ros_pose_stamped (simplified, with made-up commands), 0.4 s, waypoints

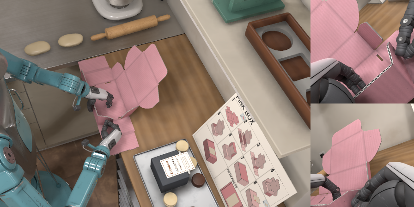R 437 -35 954, 2 94 -35, 100 1 9, 0, tips 13 46 123, 21 50 125, 4 49 124. L 440 68 927, 0 0 -100, -100 0 0, 61, tips 15 -7 125, 20 -83 125, 4 -83 125. Base. Camera 242 -851 2353, 25 50 -83, 93 -37 6
right_pose: {position: {x: 0.4373, y: -0.0354, z: 0.9536}, orientation: {x: -0.560, y: -0.600, z: -0.426, w: 0.381}}
right_gripper: {position: 0.0000}
right_thumb: {thumb_x: 0.0134, thumb_y: 0.0456, thumb_z: 0.1229}
right_index: {index_x: 0.0214, index_y: 0.0496, index_z: 0.1252}
right_middle: {middle_x: 0.0037, middle_y: 0.0493, middle_z: 0.1240}
left_pose: {position: {x: 0.4396, y: 0.0677, z: 0.9270}, orientation: {x: 0.707, y: -0.707, z: 0.001, w: 0.002}}
left_gripper: {position: 0.0606}
left_thumb: {thumb_x: 0.0149, thumb_y: -0.0070, thumb_z: 0.1245}
left_index: {index_x: 0.0204, index_y: -0.0827, index_z: 0.1250}
left_middle: {middle_x: 0.0035, middle_y: -0.0826, middle_z: 0.1246}
base: {forward: 0.0000, left: 0.0000, turn_left: 0.000}

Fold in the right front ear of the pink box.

right_pose: {position: {x: 0.4480, y: -0.0097, z: 0.9536}, orientation: {x: -0.561, y: -0.599, z: -0.426, w: 0.380}}
right_thumb: {thumb_x: 0.0177, thumb_y: 0.0670, thumb_z: 0.1122}
right_index: {index_x: 0.0192, index_y: 0.0332, index_z: 0.1173}
right_middle: {middle_x: 0.0044, middle_y: 0.0437, middle_z: 0.1211}
left_pose: {position: {x: 0.4381, y: 0.0678, z: 0.9208}, orientation: {x: 0.706, y: -0.708, z: -0.007, w: 0.008}}
left_gripper: {position: 0.0585}
left_thumb: {thumb_x: 0.0151, thumb_y: -0.0089, thumb_z: 0.1246}
left_index: {index_x: 0.0209, index_y: -0.0818, index_z: 0.1253}
left_middle: {middle_x: 0.0038, middle_y: -0.0817, middle_z: 0.1253}
base: {forward: -0.0001, left: 0.0000, turn_left: 0.000}
